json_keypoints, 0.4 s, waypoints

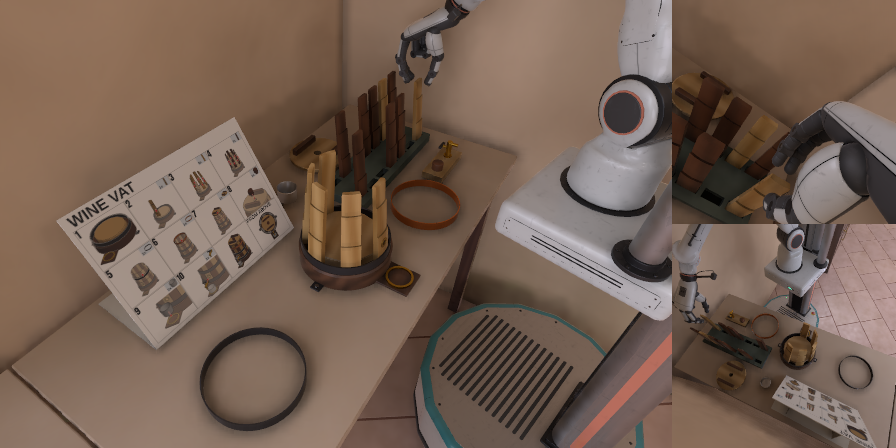R 638 -139 977, -6 -1 -100, 98 20 -6, 38, tips 22 37 176, 33 96 178, 9 96 178, -14 57 94, -30 56 84. Camera -69 865 1533, 53 -51 -68, -69 -72 0
{"arm": {"points": [644.7, -137.9, 1097.1, 609.9, -144.6, 978.9, 666.3, -133.2, 975.6], "thumb": [21.6, 36.8, 176.5], "index": [33.3, 95.5, 178.4], "middle": [8.9, 95.8, 178.2], "ring": [-14.0, 57.1, 93.8], "little": [-30.1, 55.8, 84.1]}}

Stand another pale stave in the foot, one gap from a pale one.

{"arm": {"points": [642.4, -137.5, 1077.0, 608.7, -144.8, 958.6, 664.0, -133.5, 955.7], "thumb": [21.8, 37.1, 176.5], "index": [33.3, 95.4, 178.4], "middle": [8.9, 96.4, 178.2], "little": [-29.9, 55.7, 84.2]}}
